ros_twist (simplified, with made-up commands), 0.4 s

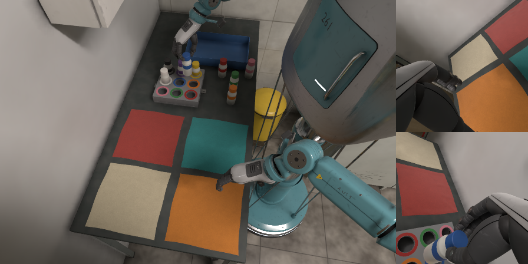R 386 -372 218, -1 0 -100, 95 30 -1, 24, tips 15 27 124, 21 66 125, 4 66 125. L 334 170 203, 1 0 -100, -98 19 0, 96, tips 15 12 123, 21 -106 124, 4 -106 125. Base. Camera 506 400 885, -11 -53 -84, -98 21 0

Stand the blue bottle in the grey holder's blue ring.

right_twist: {linear: {x: 0.068, y: -0.069, z: -0.088}, angular: {x: 0.00, y: -0.01, z: 0.06}}
right_gripper: {position: 0.009}
right_thumb: {thumb_x: 0.000, thumb_y: 0.000, thumb_z: 0.000}
right_index: {index_x: 0.000, index_y: 0.000, index_z: 0.000}
right_middle: {middle_x: 0.000, middle_y: 0.000, middle_z: 0.000}
left_twist: {linear: {x: 0.000, y: 0.000, z: 0.000}, angular: {x: 0.00, y: 0.00, z: 0.00}}
left_gripper: {position: 0.096}
left_thumb: {thumb_x: 0.000, thumb_y: 0.000, thumb_z: 0.000}
left_index: {index_x: 0.000, index_y: 0.000, index_z: 0.000}
left_middle: {middle_x: 0.000, middle_y: 0.000, middle_z: 0.000}
cmd_vel: {linear: {x: 0.000, y: 0.000}, angular: {z: 0.000}}
